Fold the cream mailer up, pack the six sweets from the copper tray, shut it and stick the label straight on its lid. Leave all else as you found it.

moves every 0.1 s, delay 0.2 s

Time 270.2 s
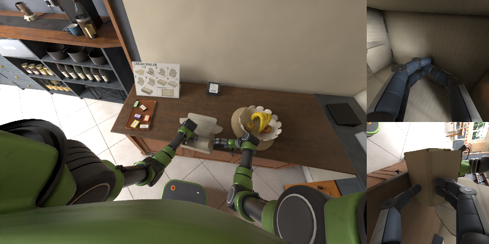C559 R557712333416550522452413512030t500478645i512525646m488526646e560654245 L521726348548588499415547522000t500497639i512498644m488500644e461652276

R488501502494500481500i500497500m500497500
R490507501494500479500i500495500
R492512502494500477500t500501500i500499500
R493515502494500477500t500506498i500497499m500496499
R494517502494500476500
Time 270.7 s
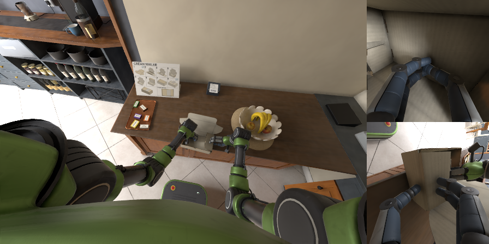C559 R553712334431570518432429518029t500477645i512524647m488523646e558654244 L521726348548588499415547522000t500497639i512498644m488500644e461652276

R495517502495500478500t500505499i500497499m500495499
R496513501496500483500t500502500
Rt500502500i500497500
Rt500501500i500498500
Rt500500501i500500501m500498500
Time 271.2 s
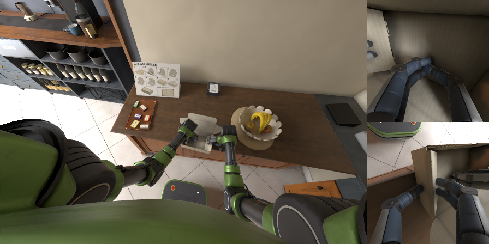C559 R552718335454588512415453522022t500483644i512522646m488522646e556654247 L522726348548587499415548522000t500497639i512498644m488500644e461652276

Rt500498500i500501500
Rt500498500m500499500
Rt500498500i500501500
R500502500t500506498i500495499m500494499
R501503501t500511497i500492498m500491498
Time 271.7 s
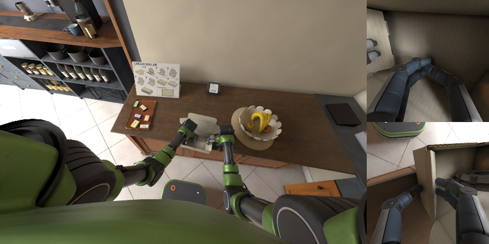C559 R552718335456589512414455523024t500481644i512523646m488522646e556654247 L521726348548587499415548522000t500497639i512498644m488500644e461652276

R502504503
R502504504t500510497i500492498m500491498
R501503504t500509497i500491498m500489497
Rt500509497m500488497
R500502503t500509497i500489497m500487496
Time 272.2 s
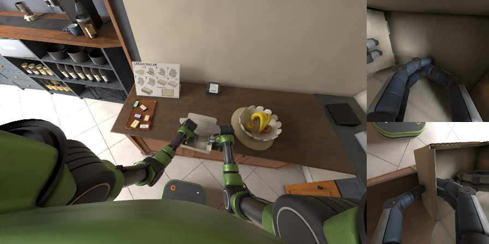C559 R552719336456589511414455523015t500487643i512519646m488519646e556654248 L522726348548587499415548522000t500497639i512498644m488500644e461652276

Rt500510496m500486495
Rt500511496i500488496m500485495
hold
R499503501500500498500t500512495i500487496m500484495
R499505501498500493500
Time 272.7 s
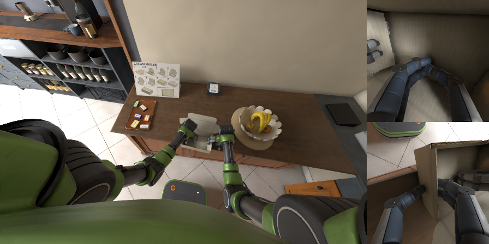C559 R553719336456589511414455523013t500489643i512518646m488518646e557654248 L522726348548587499415548522000t500497639i512498644m488500644e461652276

R498507501497500488500t500513494i500486495m500483494
R497509501496500485500
R497511502496500484500t500514494i500486495m500483494
R496512502496500484500
R496512502496500487500t500513495
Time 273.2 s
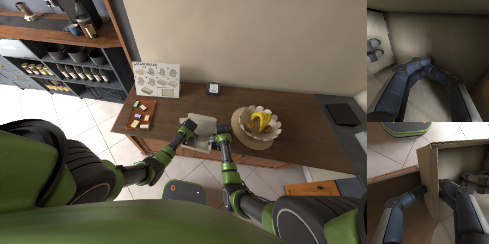C559 R553721336468594509409467524005t500492641i512514644m488514645e555654251 L522726349548587499415547522000t500497639i512498644m488500644e461652276

R496511502498500491500
Rt500513494i500487495m500485494
hold
Rt500514494i500486495m500484494
Rt500515493i500486494m500483493
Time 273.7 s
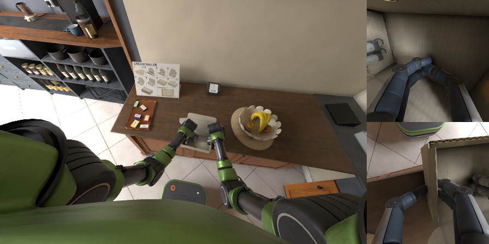C559 R553721337481598506405481525002t500494639i512513644m488513645e554653254 L522726349548588499415547522000t500497639i512498644m488500644e461652277

hold
Rt500516493i500485494m500482493
L498501497
Rt500517491i500483493m500481491 L500485494500501499500
L502467489500502496500
R497509501499500500500 L507461484500503489500
R497509500 L512468478501504482500
L515479474501505478500
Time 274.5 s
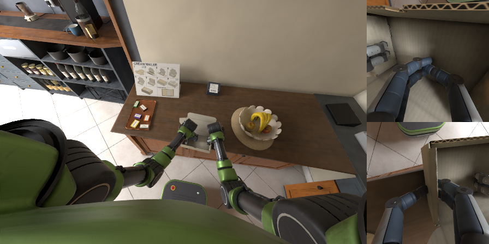C559 R553721337482598506405481525002t500494639i512513644m488513644e554653253 L522720346550587499416549523000t500497640i512499644m488501644e459653273

L517483472501506476500
L517485472501506476500
L517486472501506475500
L521488474501506475500
L527490477501506475500
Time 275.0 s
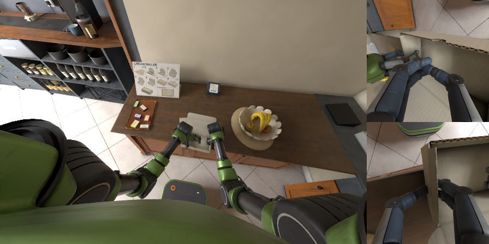C559 R553721337481598506405481525002t500494639i512513644m488513644e554653254 L529711336573568495435571529000t500497640i512499644m488501644e451655261

L541495483500506476500
L551499488499505477500
L543504494499504483500
L526509497
L509512498
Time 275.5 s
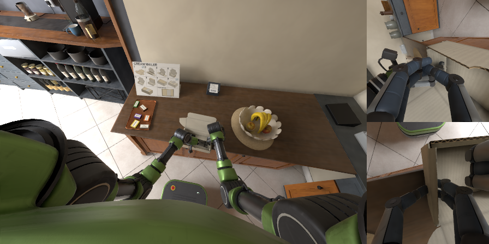C559 R553721337482598506405481525002t500494639i512513644m488513644e554653254 L544708328590541489464587533000t500497640i512499644m488501644e450655260

L501513499
L498511500
L498510500m500520488
L497511500
L497512499
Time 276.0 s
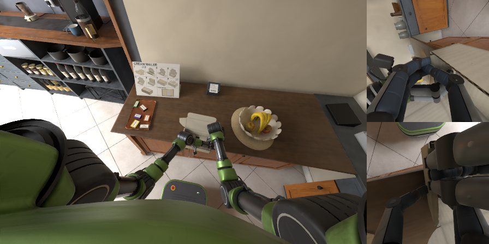C559 R553722337482598506405481525002t500494639i512513644m488513644e554653254 L548711327593536488470589534000t500497639i512498645m488501644e451655262

hold
L497510499
hold
hold
hold
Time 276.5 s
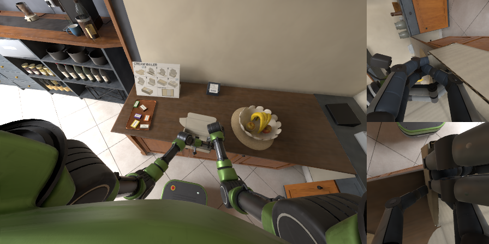C559 R553722337482598506405481525002t500494639i512513644m488514644e554653254 L548712328593535488471589534000t500495639i512496645m488500644e451655262

hold
R498510500t500515493i500484493m500482492
R498511500t500512495i500487495m500484494
Rt500510497i500489496m500486495
R498511500t500508498i500490497m500487496
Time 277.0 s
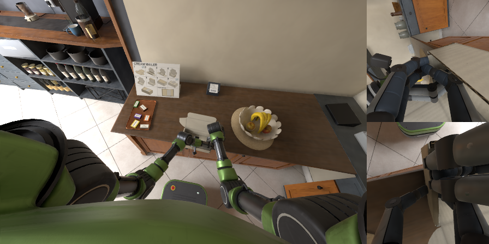C559 R553722337482598506405481525002t500495638i512514644m488514644e554653254 L548712328593535488471589534000t500495639i512495645m488500644e451655262

Rt500507499i500491497m500488496
Rt500506499
Ri500492497m500489496
Lm500520488
Rt500506499i500493498m500490497
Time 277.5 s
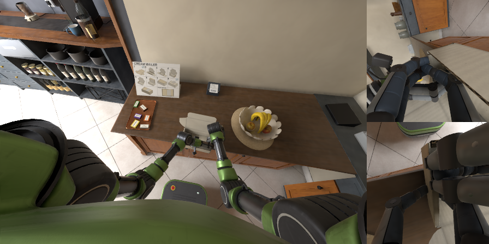C559 R553722337482598506405481525003t500494640i512514644m488514645e555653254 L548712328593535488471589534000t500495639i512495645m488500644e451655262

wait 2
L491496499500499504500
L481486500500499506500
R498503499m500491497 L469482504500497511500
R498498499 L462483509500497513500t500485490i500519489m500519489
L469489508500497511500t500484489i500518489m500518489
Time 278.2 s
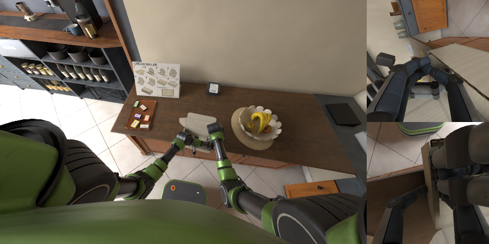C559 R553723337482598506405481525004t500493640i512514644m488514645e554653254 L546711327592538488468589533000t500496639i512498645m488501644e450655260

L481495505
R499499499t500508497i500492497m500489496
hold
hold
hold
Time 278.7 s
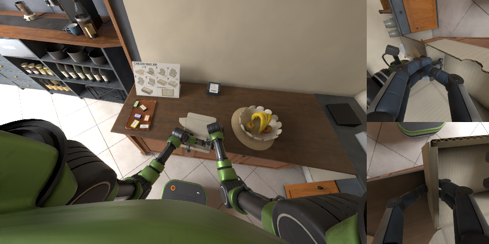C559 R552722336482598505405481525004t500493641i512514645m488514645e554653252 L535706329587548491457584532000t500497639i512500644m488501644e448655256

L500500499
hold
R501500499 L501500499
hold
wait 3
Rt500504498i500495498m500494498 L492499505500497508500
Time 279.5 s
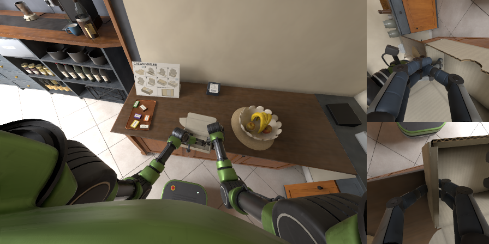C559 R553722336482598505405481525004t500493641i512514645m488514645e554653252 L535707329587549491456584532000t500497639i512500644m488501644e448655256

Rt500501500i500499500m500499500 L484498512500495515500
Rt500498500i500502500m500501500 L477497517500492522500
R500498499t500497500i500503500m500503500 L475497518499491524500
R500489499500500501500t500496500i500504500m500504500 L475499518499491525500
R499479499500500502500t500488502i500508501m500508500 L475502519499491525500
R499470499501499503500t500486503i500508501m500508500 L478516520501492524500
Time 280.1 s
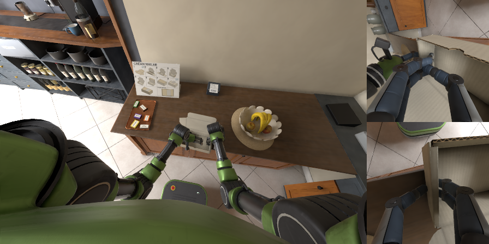C559 R553722336482598505405481525010t500490642i512517645m488517646e554653252 L528706334575567497436572527000t500497639i512500644m488501644e450655260

R498467498501499503500t500488503 L483530521503493522500
R499466498501499503500t500493502 L490542518504495517500
R499467498500499503500t500496501m500502501 L495545514504497512500
R500476498 L498541508504498507500
L500532503
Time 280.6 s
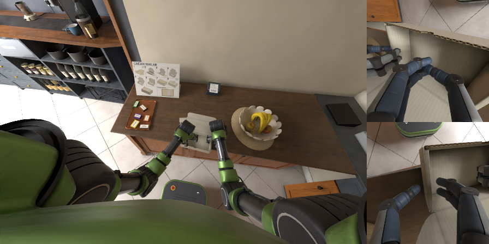C559 R552710336478597506406477524033t500475645i512525646m488525646e555654251 L521716342552585505416550521000t500497639i512500644m488501644e456654267

L500520500
R499498499
L499506499500500501500
hold
hold
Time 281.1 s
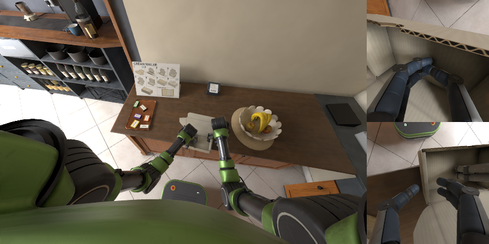C559 R552706336476597506406476523035t500474645i512525646m488526647e555654252 L521725345548587508414546521000t500497639i512500643m488501644e457653269

hold
hold
R510496495500502506500t500504500i500497500m500495499
R519492493500505511500i500496500
R526492496500507518500t500505500m500495500 Li500518491
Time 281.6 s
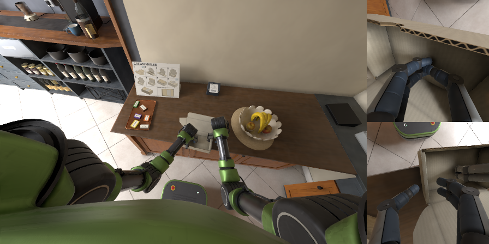C559 R552706336476597505406476523035t500474645i512525646m488526647e555654252 L521726345548588508413545521000t500496639i512499643m488501644e458653270

R526495504499508521500t500504500i500496500m500496500
R525498510499508523500t500504500i500496500m500496500
R524499513499509523500t500504500i500496500m500495500
R523499513499509523500t500504500i500496500m500496500
R523499513499509523500t500504500i500496500m500496500
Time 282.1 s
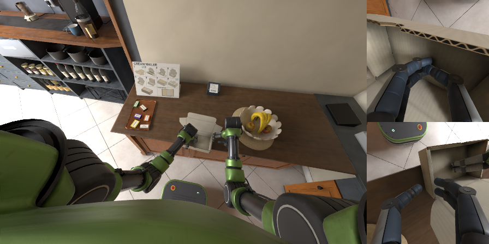C559 R561704337453588508417453532021t500481645i512519646m488519646e559653254 L521725345548588508413545521000t500496639i512499643m488501644e458653270

R523499513499509523500t500504500i500496500m500495500
R523500513499509524500t500504500i500496500
R523500513499509524500t500504500i500496500m500495500
R523499516499509523500t500504500i500496500m500495500
R522499528499508519500t500505500i500496500m500495500
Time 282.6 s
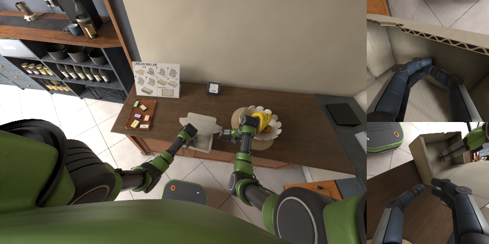C559 R569703342429569514441431542009t500487645i512514646m488513646e567650263 L521725345548588508413545521000t500496639i512499643m488501644e458653270

R516498541500506515500t500505500i500496500m500495500
R495499544500504509500t500505500i500496500m500495500
R474499536i500496500
R468499514503500500500i500496500
R474496493508498498500t500504498i500498499m500497498
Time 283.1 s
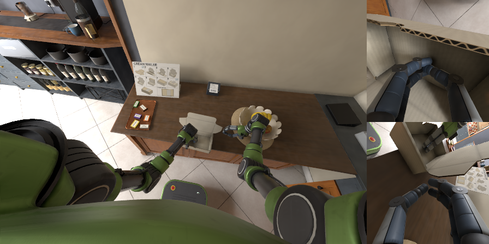C559 R575703354416551520463420547000t500493645i512508646m488506647e576644276 L520725345548588508413545521000t500496639i512499643m488501644e457653270

R483495479514497496500t500514493i500491496m500489495
R486495475519495495500t500523486i500483491m500481490
R484495476521494494500t500527481i500479488m500476487
R481495478520495494500
R474496479515498496500t500522484m500480488
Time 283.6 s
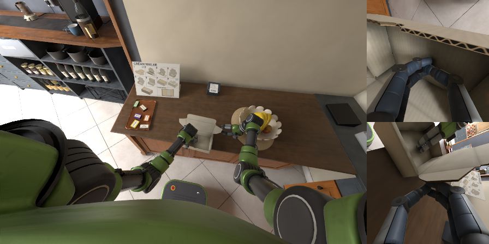C559 R566702353417550524459416536000t500499643i512504645m488503646e570648268 L521725345548588508413545521000t500496639i512499643m488501644e457653269

R469497480509503497500t500521485
R463498482504506499500
R461498487502508500500i500486492
R462500498501509501500
R465501511500509501500t500519487i500487493m500483490
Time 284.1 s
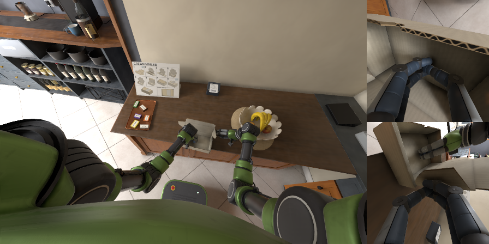C559 R555700345420550534454414519000t500502641i512499642m488499644e560654248 L520725345548588508413545521000t500496639i512500643m488501644e457653269

R473503524500509501500t500517489i500488493m500487492
R482504530500508500500m500489493
R491503524t500518488i500487493m500487493
R496502515500503500500t500519487i500486492m500486492
hold
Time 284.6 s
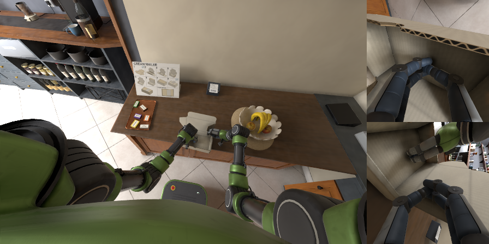C559 R545701351425550543457413525000t500503641i512499643m488496642e559654249 L521725345548588508413545521000t500496639i512500643m488501644e458653270

Rt500520486i500485491m500485491
hold
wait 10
R501500498
R508498484500496500500
R517497470500491500500
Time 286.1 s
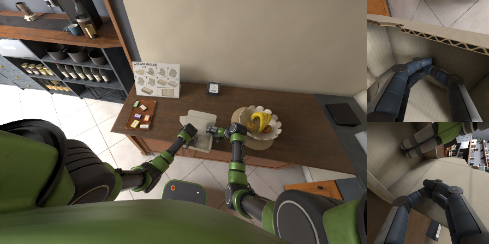C559 R544701353425550544457413525000t500503641i512499643m488496642e559654250 L521725345548588508413545521000t500496639i512500643m488501644e458653270

R533497471500488500500
R542498483500487500500
R536498495500490500500
R522499500
hold
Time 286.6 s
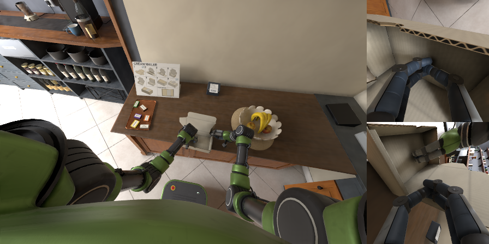C559 R554700346421549535455413520000t500503641i512499643m488496642e561654250 L521725345548588508413545521000t500496639i512500643m488501644e458653270

hold
hold
hold
hold
R494501482500500497500 L499484498
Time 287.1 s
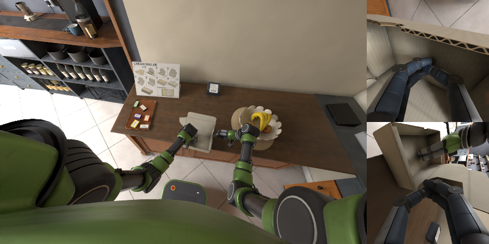C559 R558700345419550532454413518000t500503641i512499643m488496642e562654251 L521725345548588508413545521000t500496639i512500643m488501644e458653270

R487502467500500494500 L499463499500500500500
R477503463499500488500 L493444502499501497500
R470502472499499483500 L482439505496502494500i500517490
R467502485498499479500 L466447510492504490500
R467503493498499477500 L455458518489505487500
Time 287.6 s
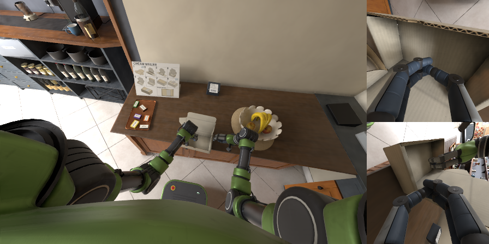C559 R553701336424556532447417519000t500503641i512499643m488496642e558655242 L519714344549587507414546521000t500497639i512500644m488501644e456653267

R468504499498499477500 L452473525486502486500
R467507503498499477500 L454486529484498486500
R465512510499500479500 L458496529482495486500
R463520517500501480500 L460500529482494486500
R465532521500501483500 L461502529482493486500
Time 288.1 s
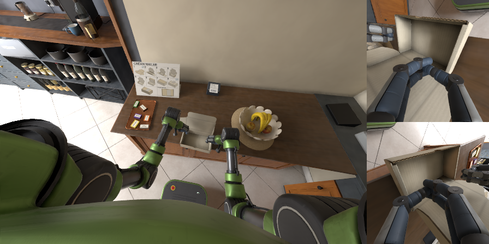C559 R541704335444578529424438520000t500503641i512499643m488496642e556655236 L504701353563577492424563513000t500497639i512500644m488501644e454653272

R469542522500501487500 L461502530482493487500
R479546515500501492500 L462502531481493487500
R489544507 L465502533482494487500
R497536501 L477501540485495489500
R500528498 L492499546489496493500
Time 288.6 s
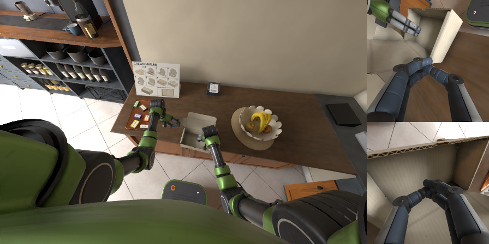C559 R529720342462588529413455522000t500503641i512499643m488496642e554654246 L487702366579558480439578486000t500497639i512500644m488501644e450647294

R501517498 L517498536
L536499519498499499500
L533500495503500499500
L519499481508502498500
L504497474514503497500
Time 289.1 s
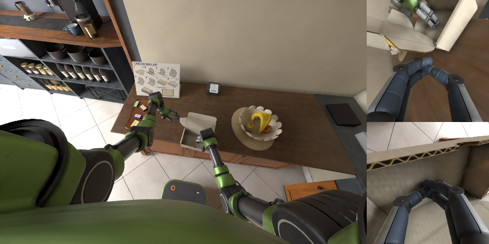C559 R529726343462587530414455522000t500504640i512500642m488496642e554654247 L492702378584550477445581477000t500497639i512500644m488501644e451636312

L499495472519505496500
L501495471521506495500
L506495470521505495500
L513496468515502496500
L519497466509498498500
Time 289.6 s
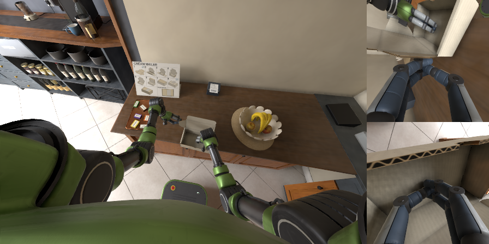C559 R529726343461587530414455522000t500504640i512500642m488496642e554654247 L494700368585551484449586500000t500497639i512501643m488501644e450648291

L525499466504494499500
L529500469501492500500
L533501480500491499500
L535501493500491499500i500516490m500519489
L535502508500491499500t500485490i500515491m500516491
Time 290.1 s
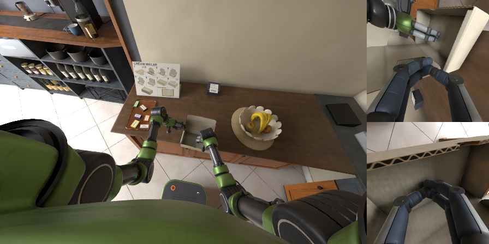C559 R529726343461587530414454522000t500504640i512500642m488496642e554654248 L502700357586551493450586504000t500497639i512501644m488502644e450652277

L531502518500492500500t500484489i500516490m500516490
L521501517500494500500t500483489m500517490
hold
hold
Lt500483488i500517490
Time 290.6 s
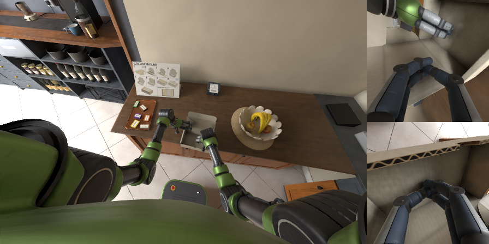C559 R529726343461587530414454522000t500504640i512501642m488496642e554654248 L513701361587550502450587498000t500497639i512501644m488502644e452653276

hold
L501500501
hold
hold
hold
hold
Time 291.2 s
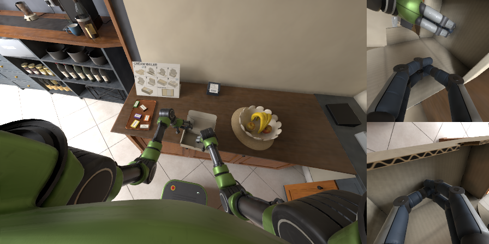C559 R529726343461587530414454522000t500504640i512501642m488496642e554654248 L514700361587550503450587498000t500497639i512501644m488503643e453652277

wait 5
L498499498500501500500
L484499489500504500500
L468498481500509500500
L455498491500512500500m500517489
L453497507500513500500
L465498515500510500500
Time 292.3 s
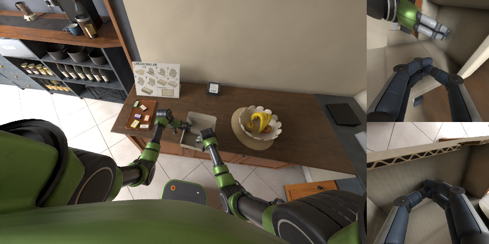C559 R529726343461587530414454522000t500504640i512501642m488496642e553654248 L508700358587550498450587501000t500497639i512501644m488502644e451653275

L480499512
hold
hold
hold
hold
